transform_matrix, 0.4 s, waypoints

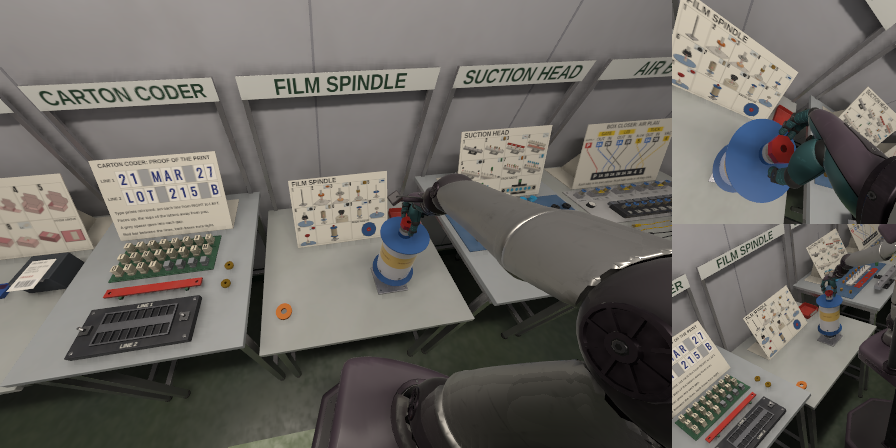R 496 61 339, -1 -1 -100, 98 19 -1, 53, tips 15 13 124, 24 81 126, 6 81 125, -10 40 66, -21 39 60. Base. Head 13 48. Camera 18 171 827, 65 15 -74, 22 -98 0
matrix: -0.188 0.982 -0.009 0.496 0.982 0.188 -0.005 0.061 -0.003 -0.010 -1.000 0.339; gripper: 0.053; thumb: 0.015 0.013 0.124; index: 0.024 0.081 0.126; middle: 0.006 0.081 0.125; ring: -0.010 0.040 0.066; little: -0.021 0.039 0.060
base: 0.000 0.000 0.000
head: 0.224 0.838

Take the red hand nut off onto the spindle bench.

matrix: 0.294 0.956 -0.006 0.497 0.956 -0.294 0.002 0.061 0.001 -0.006 -1.000 0.341; thumb: 0.015 0.012 0.124; ring: -0.010 0.041 0.065; little: -0.021 0.039 0.058
head: 0.222 0.838
